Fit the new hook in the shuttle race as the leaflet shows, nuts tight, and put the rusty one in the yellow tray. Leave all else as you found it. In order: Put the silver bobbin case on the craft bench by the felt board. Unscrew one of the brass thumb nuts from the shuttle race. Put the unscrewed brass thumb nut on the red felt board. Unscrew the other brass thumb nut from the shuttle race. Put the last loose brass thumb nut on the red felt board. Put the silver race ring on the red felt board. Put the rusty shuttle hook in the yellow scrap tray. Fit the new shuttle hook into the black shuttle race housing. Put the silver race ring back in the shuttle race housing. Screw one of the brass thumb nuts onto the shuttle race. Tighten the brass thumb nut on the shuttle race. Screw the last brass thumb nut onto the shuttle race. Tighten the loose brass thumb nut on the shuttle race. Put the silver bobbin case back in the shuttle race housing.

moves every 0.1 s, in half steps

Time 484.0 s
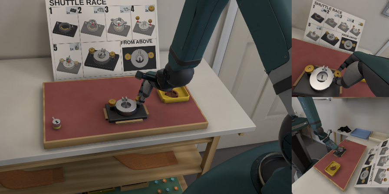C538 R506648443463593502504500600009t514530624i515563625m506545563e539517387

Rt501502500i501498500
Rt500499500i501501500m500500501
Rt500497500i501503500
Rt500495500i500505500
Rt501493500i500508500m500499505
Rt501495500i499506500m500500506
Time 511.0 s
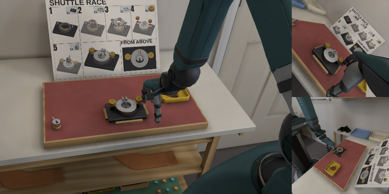C538 R514648430500600500458500591057t515497625i513593626m507544574e540511383

R484500491i504500501
R483502493500496500500i505502500
R483502495i504505500
R484502497500496500500i503507499
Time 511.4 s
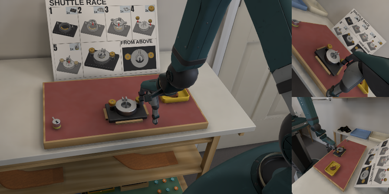C538 R512648429500600500457500590055t515497625i517590627m507544574e539511382

R485500500500496500500i502508499
R485500502i501509498
R484498504500496500500i500510498
R486498506i500512497
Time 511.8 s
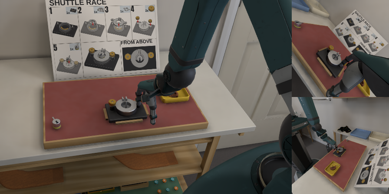C538 R510648428500600500455500589055t515497625i518590626m507544574e538511382

R487498509i499513497
R488498511502498501500i499513497
R490498512i499512497
R494500513i498509498
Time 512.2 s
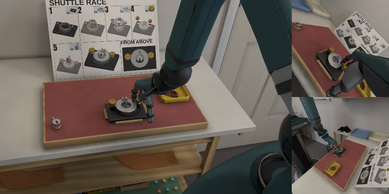C538 R508648430500600500454500589061t515497625i518602624m507544574e537511382

R497500512i497505499
R497500510i497496501
R497500510i499492502
R499500510i500492502
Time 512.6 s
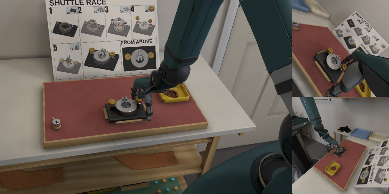C538 R507648432500600500454500589061t515497625i515601624m507544574e537512382

R501500511i500494501
R504500509500502500500i499495501
R504500509
R505500510
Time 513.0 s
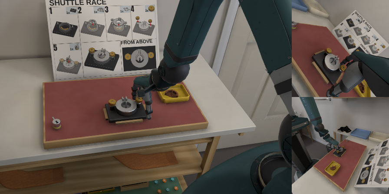C538 R507648434500600501455499589058t515497625i516596626m507544574e537512383

R508500509500502500500
R508500509i498498500
R508500507500504500500
R511500505
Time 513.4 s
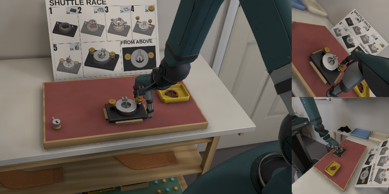C538 R509648435500600501456499590058t515497625i515596625m507544574e538513384

hold
hold
hold
R506500502500502500500
R508500500
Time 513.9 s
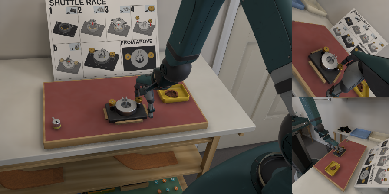C538 R509648436500600501456499590058t515497625i515596625m507544574e539513384

R510500501i500498500
R511500499500502500500
R511500497
R509500496500502500500
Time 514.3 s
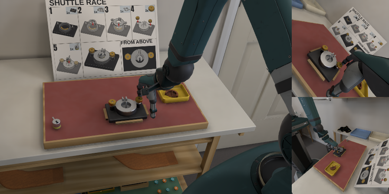C538 R511648435500600501458499591059t515497625i514597625m507544574e539513384

R507500496
R508500494500502500500i501497501
R509500492i501496501
R507498492
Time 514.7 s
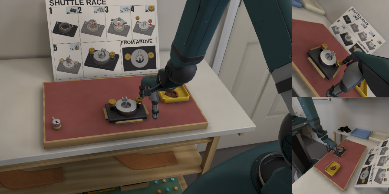C538 R513648435500600501459499591059t515497625i514597625m507544574e540512384

R505500491i501496501
R503500488
R503500488
R501500488i502495501
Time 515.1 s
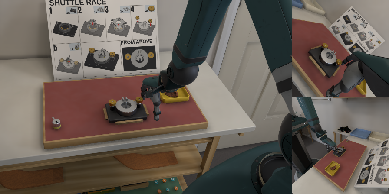C538 R514648433500600501459499591059t515497625i514597625m507544574e540512384

R498500487
R495500488498498499500i502495501
R493500488
R491502487500496500500i503496501
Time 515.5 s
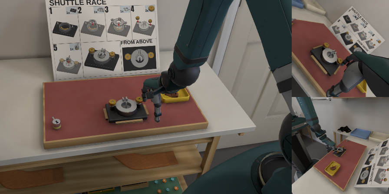C538 R514648431500600500459500591058t515497625i514595625m507544574e540511383

R489502488
R488502490i504499501
R484500491501494498500
R482500491i505501501
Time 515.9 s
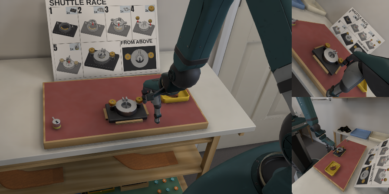C538 R514648430499600501458499591056t515497625i513591626m507544574e540511383

R479502494i506503500
R480502496500496500500i505506500
R484500499i503507499
R485500500500496500500i501509499
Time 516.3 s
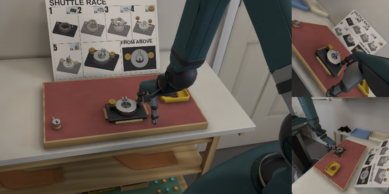C538 R512648429500600501456499590055t515497625i518589627m507544574e539511382

R484498504i501510498
R486498506i501511498
R487498509500498500500i500512497
R489498509i499512497
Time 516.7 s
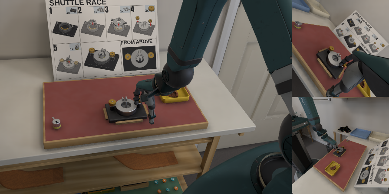C538 R510648429500600500455500589057t515497625i520593627m507544574e538511382

R493500510i498509497
R495500511i498507498
R495500509i498502499
R495500509i497499500
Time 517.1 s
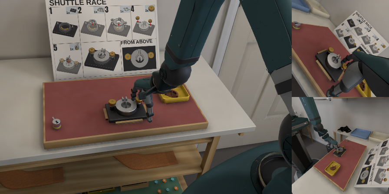C538 R508648431500600500454500589062t515497625i518603624m507544574e537512382

R497500510i497495501
R499500510i498494502
R501500511i499494502
R502500509500502500500
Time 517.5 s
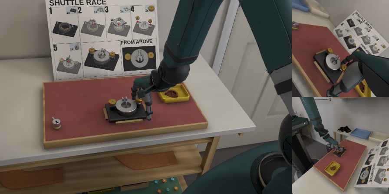C538 R507648432500600500454500589060t515497625i516599625m507544574e537512383

R504500509i499496500
R505500510500502500500
R508500509500502500500
R508500507
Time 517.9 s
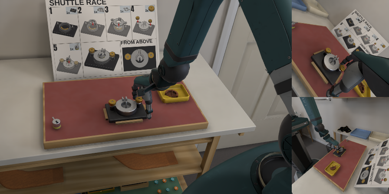C538 R508648434500600500455500589058t515497625i516596625m507544574e538513383

R510500507500502500500
R510500507
R507500504500502500500
hold
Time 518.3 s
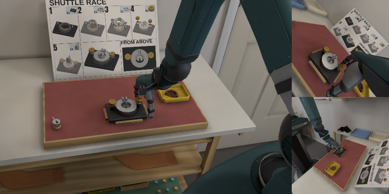C538 R509648435500600500456500590058t515497625i515596625m507544574e538513384

hold
R506500500500502500500i499498501
R508500500
R510500501500502500500
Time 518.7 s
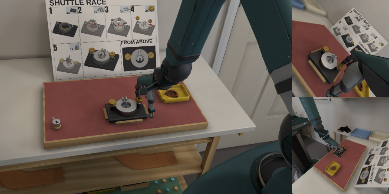C538 R510648436500600500457500590059t515497625i515597625m507544574e539513384

R511500499500502500500
R511500497
R509500496500502500500i501498500
R507500496
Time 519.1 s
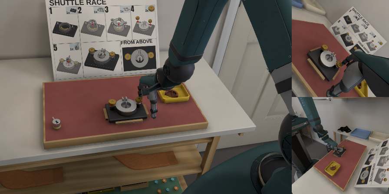C538 R512648435500600500458500591059t515497625i514597625m507544574e540513384

R508500494i501497500
R509498492
R507498492i501497501
R505500491
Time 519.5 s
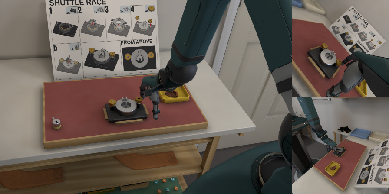C538 R513648434500600500458500591059t515497625i514597625m507544574e540512384

R503502488
R501500488i502495501
R501500488
R500500487i502494501
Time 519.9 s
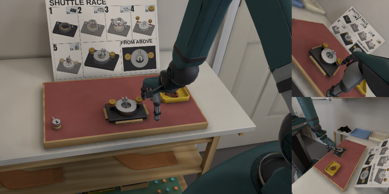C538 R514648433500600500459500591059t515497625i514597625m507544574e541511383

R496502486
R493500488500498500500
R491500489i503497501
R490500491500496500500
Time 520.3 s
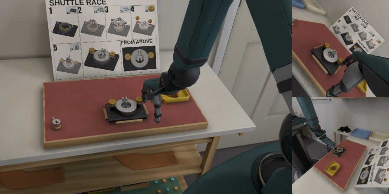C538 R514648431500600500459500591057t515497625i514593625m507544574e540511383

R488500490i504499501
R486500490i504501501
R484500491500496500500i504503500
R483502495i504505500
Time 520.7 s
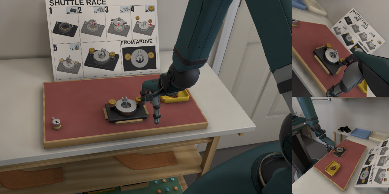C538 R514648429499600500458500591055t515497625i515590627m507544574e540511382

R484502497501496498500i503507499
R485500500501496498500i501508499
R487500502500496500500i500508498
R486500504i500510498
